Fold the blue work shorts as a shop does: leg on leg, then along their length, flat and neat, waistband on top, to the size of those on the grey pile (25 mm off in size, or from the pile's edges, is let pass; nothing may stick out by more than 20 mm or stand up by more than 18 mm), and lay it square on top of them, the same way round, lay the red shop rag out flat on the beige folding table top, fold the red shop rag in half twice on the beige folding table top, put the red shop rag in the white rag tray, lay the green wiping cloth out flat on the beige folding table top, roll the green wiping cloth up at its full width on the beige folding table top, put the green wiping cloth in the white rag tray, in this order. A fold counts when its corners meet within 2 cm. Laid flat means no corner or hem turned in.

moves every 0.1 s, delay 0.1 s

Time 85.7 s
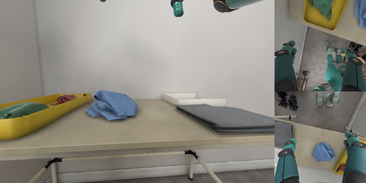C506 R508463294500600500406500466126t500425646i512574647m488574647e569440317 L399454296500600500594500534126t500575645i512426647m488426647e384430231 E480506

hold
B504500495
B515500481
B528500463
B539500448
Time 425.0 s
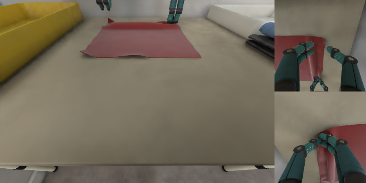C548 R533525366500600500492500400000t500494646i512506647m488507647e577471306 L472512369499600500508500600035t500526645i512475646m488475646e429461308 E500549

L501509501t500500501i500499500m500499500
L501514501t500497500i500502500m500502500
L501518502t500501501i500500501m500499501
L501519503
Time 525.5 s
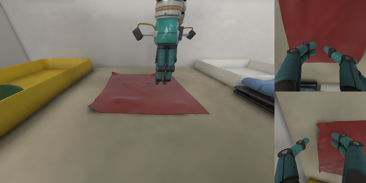C529 R529526360499597524501524403061t500460645i512538647m488538647e587459300 L516527323500600500499500600019t500519646i512483647m488482647e443463306 E500529

R498499505 L479497512
R497498506 L475498515
R496498507 L472499519
R494499508 L471498523e480496499
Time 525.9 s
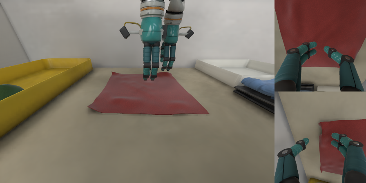C529 R528525363499597524501524403061t500460645i512538647m488538647e586459301 L506526329500600500499500600019t500519646i512483647m488482647e436463306 E500529

R493500509 L473498524
R493500509500501500500 L475498525500500500500
R490500511 L476500528
R488503513 L477503531502500500500
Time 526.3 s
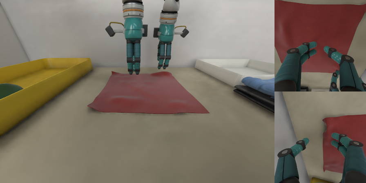C529 R525524367499597524500524403061t500460645i512538647m488538647e581459303 L494525340500600500499500600019t500519646i512483647m488482647e428461305 E500529

R484505514e476502506 L479506533503500500500
R482506513 L482507533503500500500
R484508510 L487510526
R489512507 L492512517
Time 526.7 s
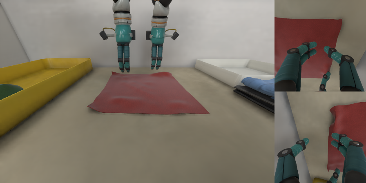C529 R518527372499597524500524403061t500460645i512538647m488538647e571461305 L485528354500600503500497600019t500519646i512483647m488482647e427463305 E500529

R494513504 L497514510500500500500
R497513501 L499515505498500500500
R499509500 L500510501
L500503500
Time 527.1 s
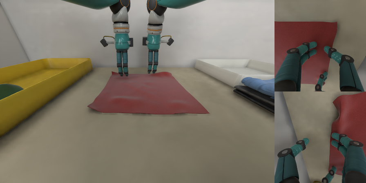C529 R515532374499597524500524403061t500460645i512538647m488538647e566465306 L484534358500600501500499600019t500519646i512483647m488482647e430467305 E500529

hold
hold
L500501500
L500502500
L500503500
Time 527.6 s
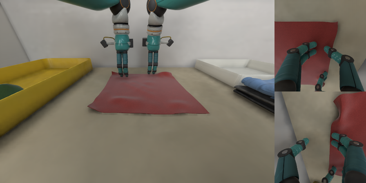C529 R515532374499597524500524403061t500460645i512538647m488538647e566465306 L484534358500600501500499600019t500519646i512483647m488482647e430468305 E500529

L500503500
L500503500
L501503500
L500504500
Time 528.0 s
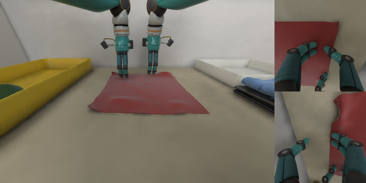C529 R515532374499597524500524403061t500460645i512538647m488538647e566465306 L484535358500600501500499600019t500519646i512483647m488482647e430468305 E500529

L500504500i500499500
Lt500501500
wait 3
R500501501
hold
R500502501 Lt500502500i500498501
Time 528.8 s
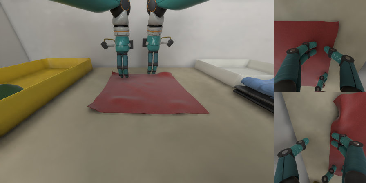C529 R515533374499597524500524403061t500460645i512538647m488538647e566465306 L484535358500600501500499600019t500518645i512483646m488482646e430469306 E500529

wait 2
R500501501 L500504500t500501501
R500502501
Lt500499500i500501500m500501500
Lt500495498i500504499m500504499
